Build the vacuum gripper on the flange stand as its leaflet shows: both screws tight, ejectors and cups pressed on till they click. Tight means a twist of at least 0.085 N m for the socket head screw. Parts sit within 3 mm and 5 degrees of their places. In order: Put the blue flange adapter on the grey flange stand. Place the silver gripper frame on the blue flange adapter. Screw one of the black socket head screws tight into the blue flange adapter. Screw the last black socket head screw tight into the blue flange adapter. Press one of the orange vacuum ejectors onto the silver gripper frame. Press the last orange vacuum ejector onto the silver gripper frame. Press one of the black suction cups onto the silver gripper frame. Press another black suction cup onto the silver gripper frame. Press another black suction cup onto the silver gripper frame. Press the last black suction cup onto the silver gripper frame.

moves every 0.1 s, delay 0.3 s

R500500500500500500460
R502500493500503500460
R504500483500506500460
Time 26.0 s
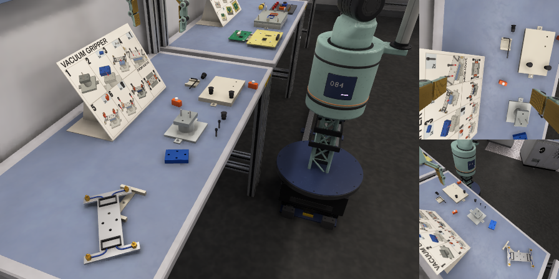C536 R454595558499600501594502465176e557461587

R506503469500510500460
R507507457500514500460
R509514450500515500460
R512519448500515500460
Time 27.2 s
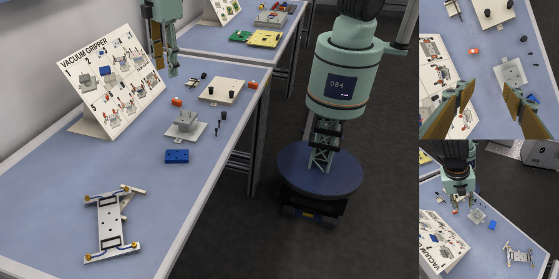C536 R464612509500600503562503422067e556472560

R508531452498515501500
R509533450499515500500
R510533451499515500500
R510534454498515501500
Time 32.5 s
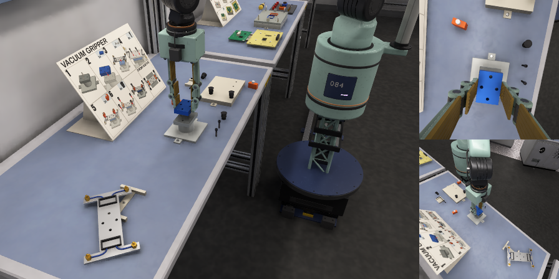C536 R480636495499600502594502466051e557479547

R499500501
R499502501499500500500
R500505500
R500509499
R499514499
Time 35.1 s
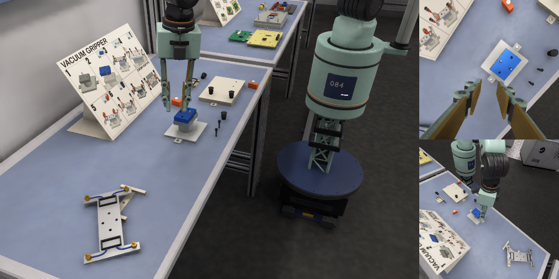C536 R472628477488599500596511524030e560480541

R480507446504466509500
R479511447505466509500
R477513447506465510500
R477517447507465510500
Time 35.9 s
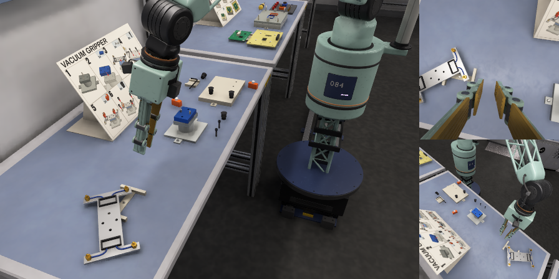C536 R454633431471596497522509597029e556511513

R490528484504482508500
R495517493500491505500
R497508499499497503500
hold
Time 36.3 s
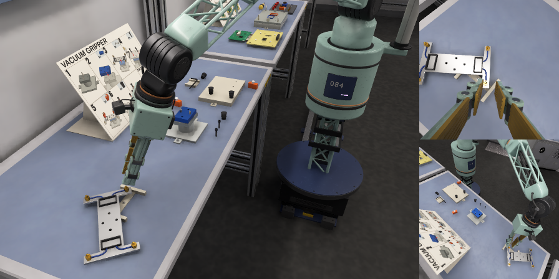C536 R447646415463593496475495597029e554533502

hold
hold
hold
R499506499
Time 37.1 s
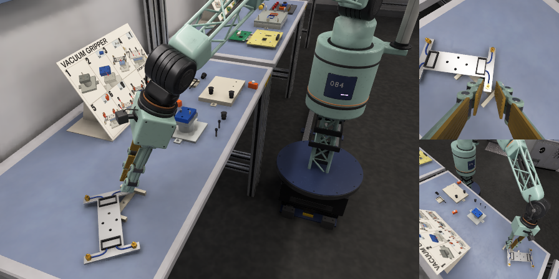C536 R446650414460592494471494596029e554535501

R499503500
hold
hold
hold
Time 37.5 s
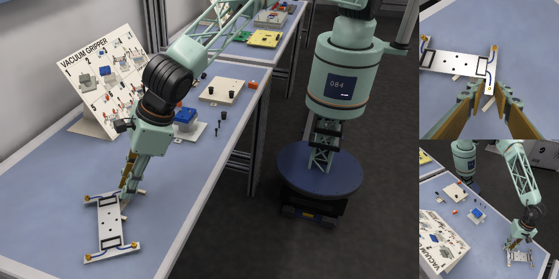C536 R444655413461592493470495595029e553540501

R501500500500500500471
hold
hold
hold
hold
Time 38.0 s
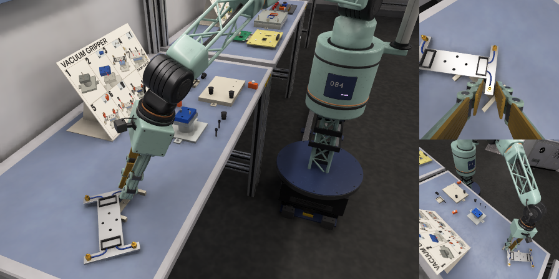C536 R445655413460592493470495595029e553539501

hold
R500499500
R501492500
R502485500
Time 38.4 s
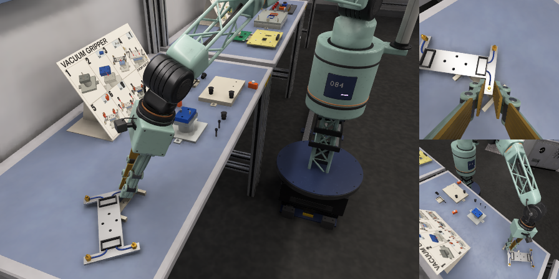C536 R445655413460592493470495595019e553539501

R502480500
R502481500
R501488500
hold
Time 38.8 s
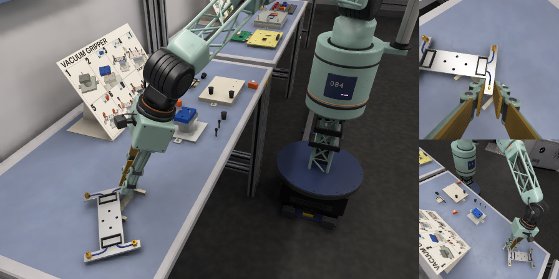C536 R445651413460592493470494595019e553538501

hold
R500499499
hold
R500498500
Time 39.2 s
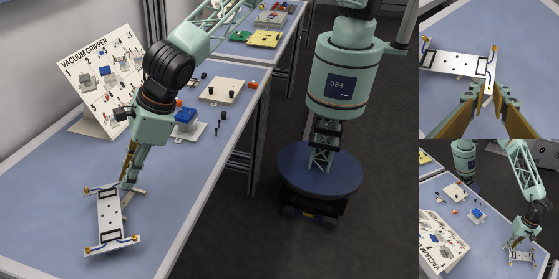C536 R446648414461592494470494595019e554535501

hold
R500498500
hold
hold
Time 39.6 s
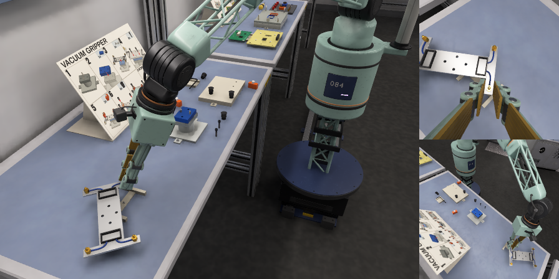C536 R446647413461592493470494595019e554535501

hold
R503497506498502501500
R507495514498503501500
R513493525498504500500
R517492533499506499500
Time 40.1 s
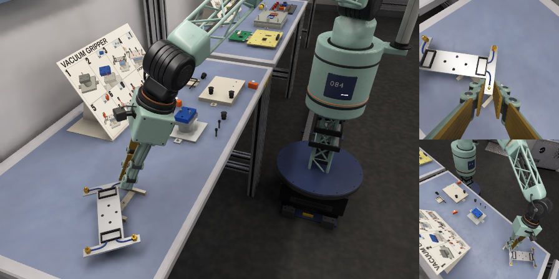C536 R446647413461592493470494595019e554535501

R521491539500507498500
R524489542500508498500
R526489544500509498500
R528489545501509498500
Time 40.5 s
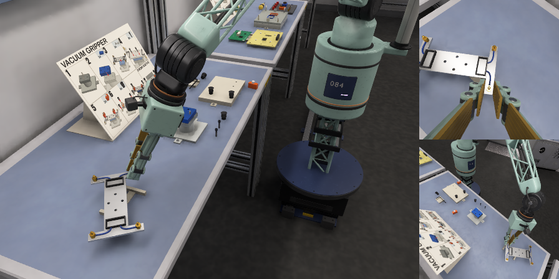C536 R451645423458590493477497597019e558518506

R528490548501509498500
R528491552501510498500
R529489555501510498500
R529488554501510499500
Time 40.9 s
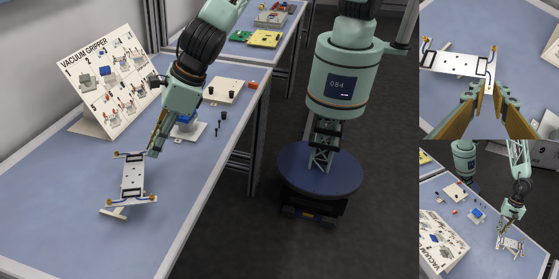C536 R462641442457590496488499599019e564498515

R529488554501510499500
R529489554501510499500
R529490553501510499500
R528491551501510499500
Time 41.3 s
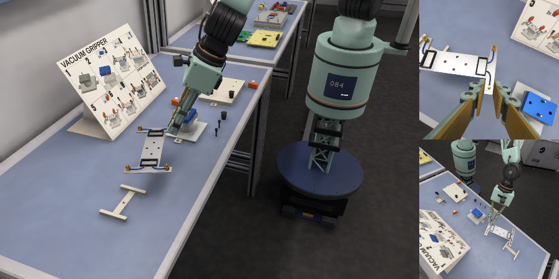C536 R476637465456590500501501600019e572480526

R527492552501511500500
R526494553500511500500
R524500547500511500500
R519505538501510500500
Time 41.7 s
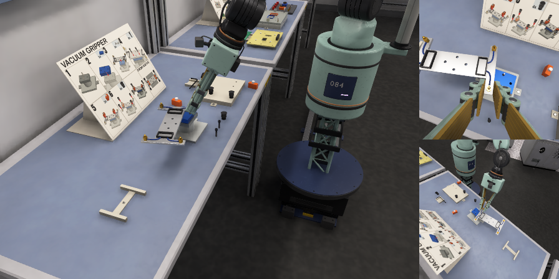C536 R489633488456590504515503599019e579467537

R510511522502508500500
R502514509502505500500
R499510501
hold
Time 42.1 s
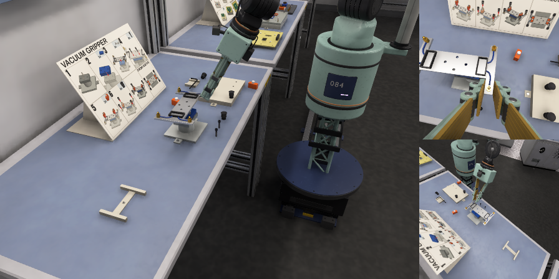C536 R501632508455589508529506596019e584459545

R499498500
hold
R499499500499500501500
hold
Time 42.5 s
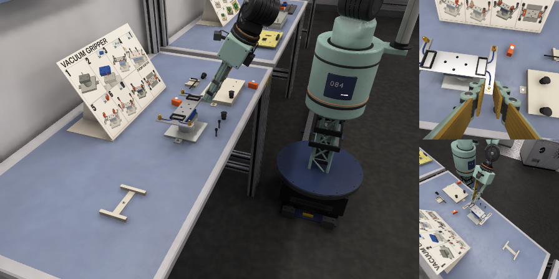C536 R502636510457589513533503594019e582461543

R500500500499500502500
R499502501499500503500
R499502501
R500502501
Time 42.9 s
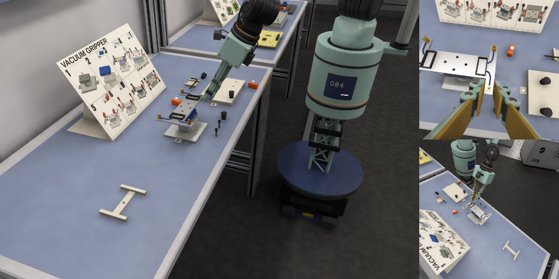C536 R501636510456589512533504594019e582461543

R500502500
R499503500
R499504500
R499505500
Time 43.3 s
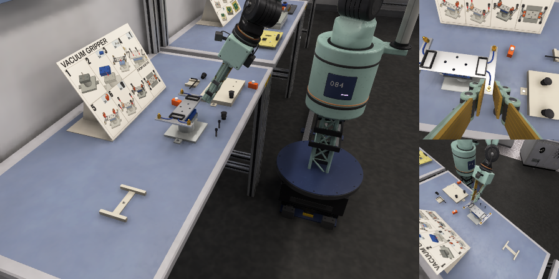C536 R501638511454588511533505594019e582462542

R500505501
R500506501
R500504500
hold
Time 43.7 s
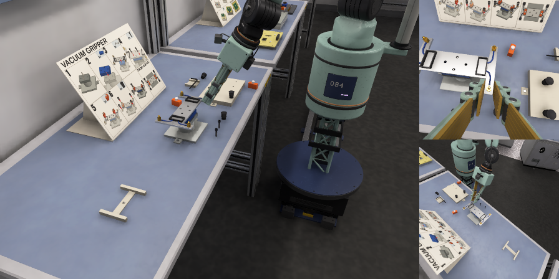C536 R501640511454588511533505594019e581463541

hold
R500502501500500499515
R500502501500500499513
hold
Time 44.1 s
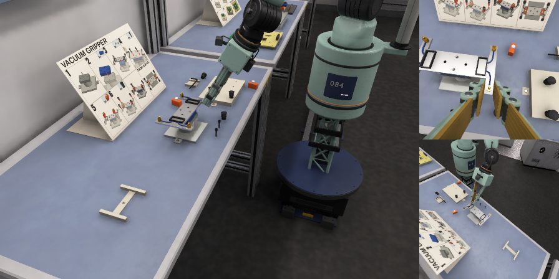C536 R501641511453588511533506594019e580464541

R500501500501500500500
hold
hold
R500495500
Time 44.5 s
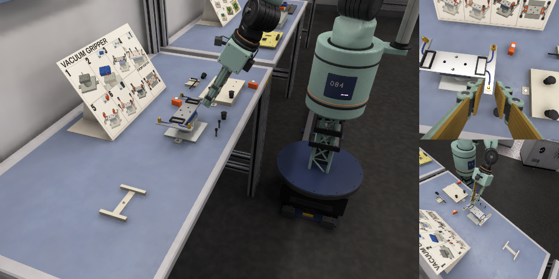C536 R501642511454588511533505594033e580464541

R502485499
R503479499
R504478499500500499500
R504483498499500496492
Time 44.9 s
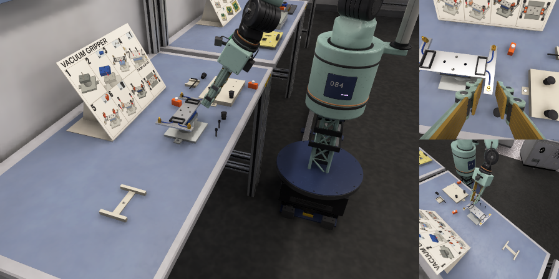C536 R501641511454588511533505594033e580464541

R505486497498501493500
R505494493498501490500
R508502487497500488500
R509510483496500487500
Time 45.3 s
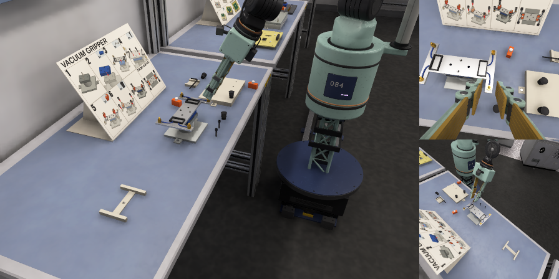C536 R503632510456589511533505594031e585458546

R509517482496500485500
R508523483495500484500
R507528486494500483500
R506529491494500484500
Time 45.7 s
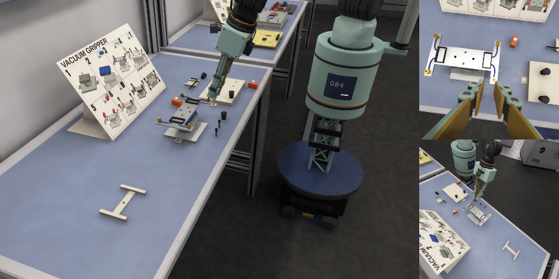C536 R506632505470595507534504594025e583458547

R503527495495500489500
R502521497497500494500
R501510500498500497500
R499503500
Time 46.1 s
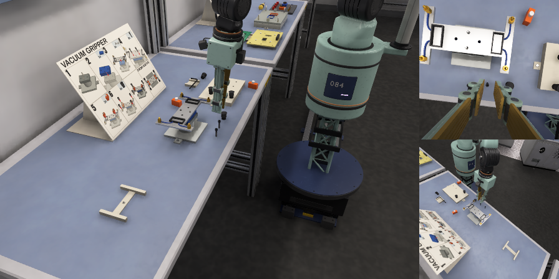C536 R509643499492600502535501594025e572467545

hold
hold
hold
hold
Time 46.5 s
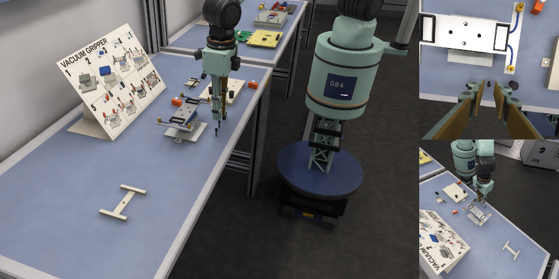C536 R509648499498600499535501593025e567471544

R501501500
hold
hold
R500509500
R500516500
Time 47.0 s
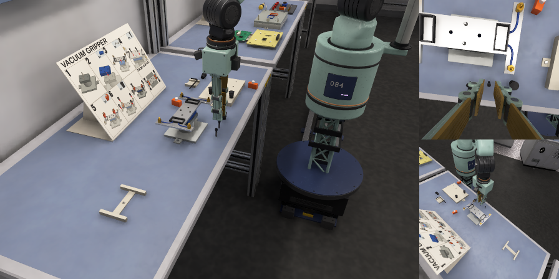C536 R509648499498600499535502594025e567471544

R500514500
R500505500
hold
R499500500500500500476
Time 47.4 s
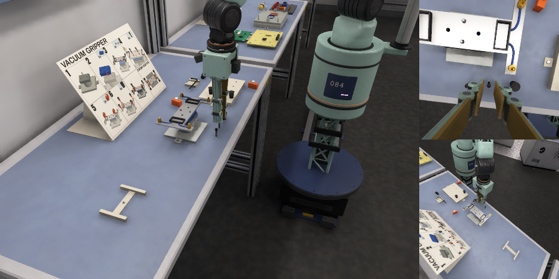C536 R509652499498600499535502594025e565473543

hold
hold
hold
hold
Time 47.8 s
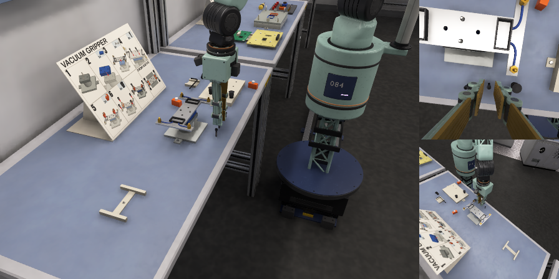C536 R509653499498600499535502594025e565474542

hold
R500499500
R500492501
R500485501
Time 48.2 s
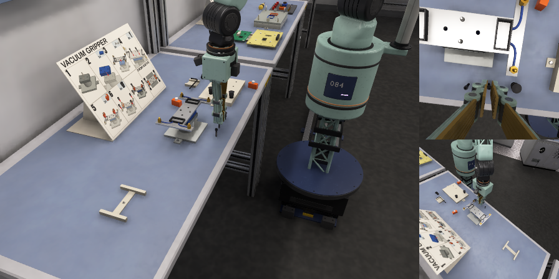C536 R509653499498600499535502594009e565474543

R501482501
R500484501
R500490501
R500496500
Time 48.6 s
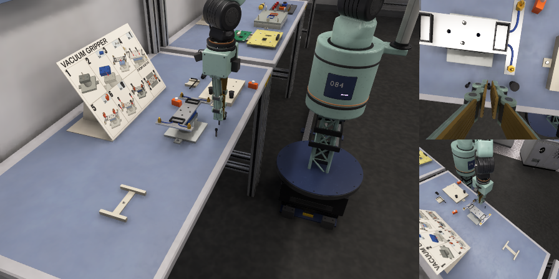C536 R509649499498600498535502594008e566472544

hold
hold
R497490500500495500500
R493478500500489500500
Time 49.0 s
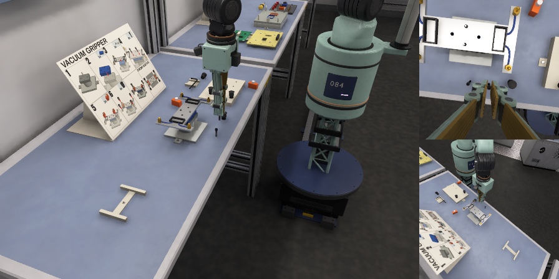C536 R509645499498600499535502594008e568469546

R485466501500483500500
R475463501501477500500
R462467502501473500500
R453478503501471500500
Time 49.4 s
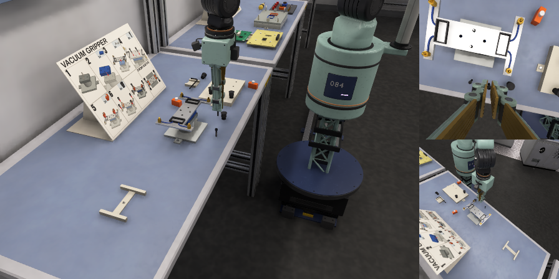C536 R507638499498600498524502597008e569467547

R453495503500472500500
R461508502500476501500
R477515501500484502500
R491515501500492502500
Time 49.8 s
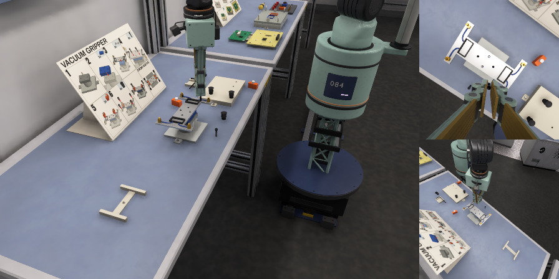C536 R490626501500600499482501598008e567466552

R498509501
hold
R500500500500500501500
hold
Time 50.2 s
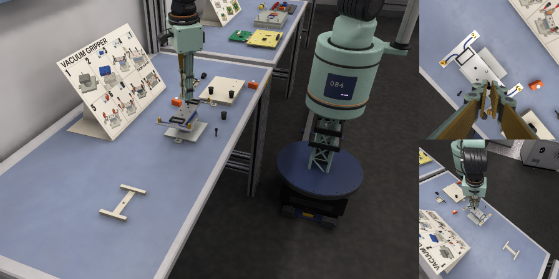C536 R482631501500600499462501593008e559474551

R500501500
R501501499
R501501498
R501502498
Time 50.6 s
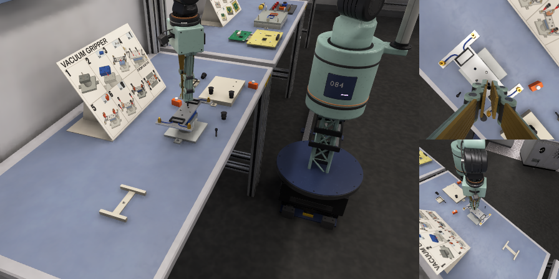C536 R482631501499600499462501593008e559473551

R500503499
R500504499
R500505500
R501508500
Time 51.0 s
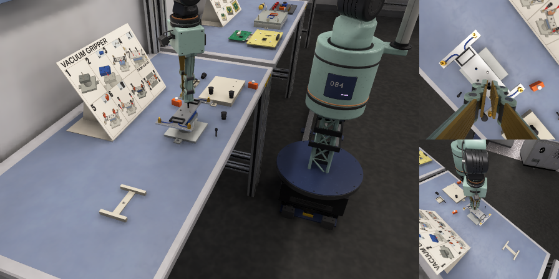C536 R482632500499600499462501593008e559474551

R500511500
R500512500
R500511500
R500507500
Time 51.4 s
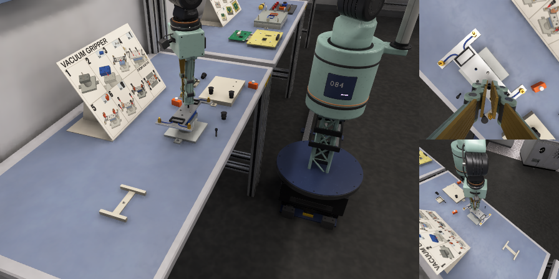C536 R482635500499600499462501593008e558475550

hold
hold
R500502499499517500500
R500503498499534500500
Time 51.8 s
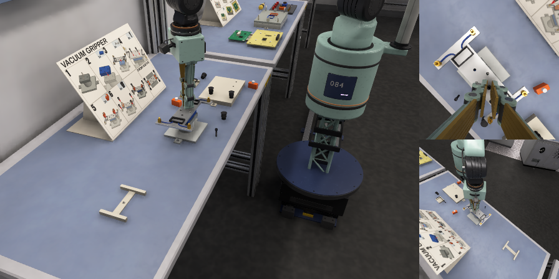C536 R482638501499600498462501593008e557477549

R500503498499540500500
R500502498500540500500
R500502498499541500500
R500502497499541500500
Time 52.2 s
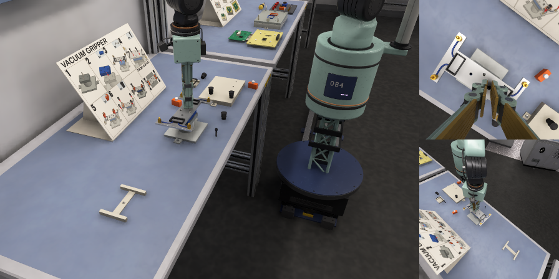C536 R482638501498600499495501600008e557477549

R499502497499540500500
R499502497499540500500
R499502497499541501500
R499502496499540501500
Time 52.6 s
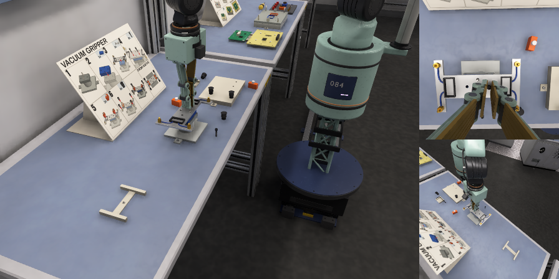C536 R482638501498600500554501584008e557477549

R499502496499540500500
R499502496498540500500
R499502496498541501500
R499502496499541501500
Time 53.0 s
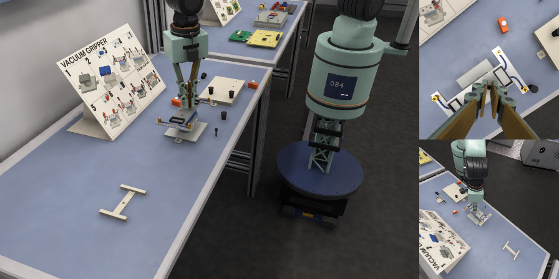C536 R482638501498600502593501538008e557477549

R499501496499540501500
R499501496498540501500
R499501496498540501500
R499501496499540500500
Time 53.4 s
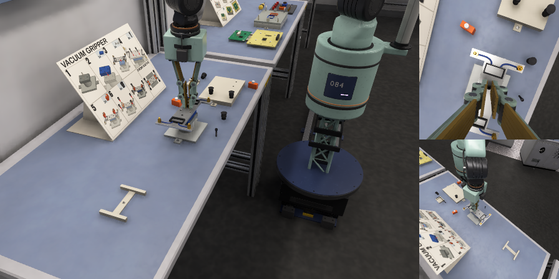C536 R482638501498600503597502476008e557477549

R499501496499540500500
R499501496498540501500
R499501496498540501500
R499501496499540500500
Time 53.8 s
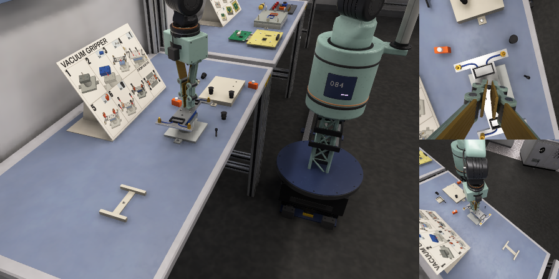C536 R482638501500600504566503425008e557477549

R499501496499540500500
R499501496499541501500
R499501497499541501500
R499501497499540501500
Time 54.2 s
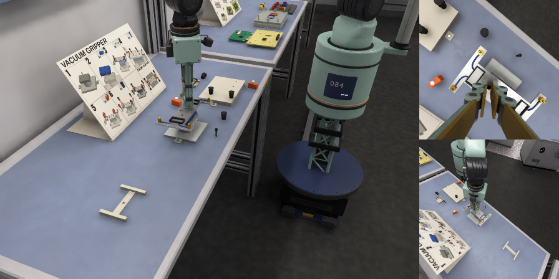C536 R482638501501600503510503401008e557477549

R499501497498540501500
R499501497498540501500
R499500497499541500500
R499501497499541500500
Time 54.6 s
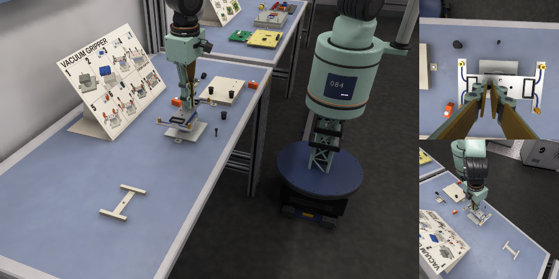C536 R482638501501600502450503413008e557477549

R499501497499540501500
R499501497498540501500
R499501497499540501500
R499501497499540500500
